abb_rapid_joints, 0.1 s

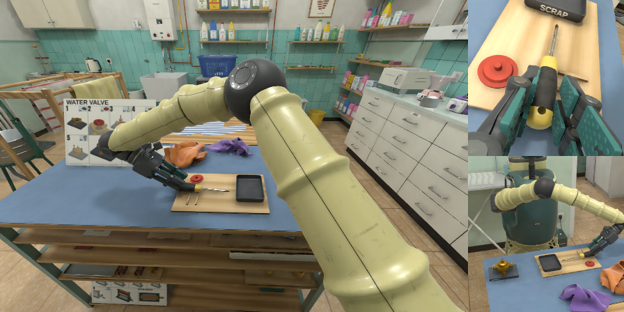R joints 123 -21 62 77 -57 -113 -13, 595 248 60, 4 -77 -64, -100 -5 0, 25. Torso joints 406. Camera 139 8 474, 83 7 -55, 9 -100 0
MoveAbsJ [123.0,-21.2,61.6,76.8,-57.4,-113.0,-13.5], vmax, fine, tool0;
g_MoveTo 24.6;
Set_torso [405.8];

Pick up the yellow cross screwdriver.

MoveAbsJ [122.6,-21.1,61.6,77.0,-57.5,-112.3,-13.1], vmax, fine, tool0;
g_MoveTo 15.8;
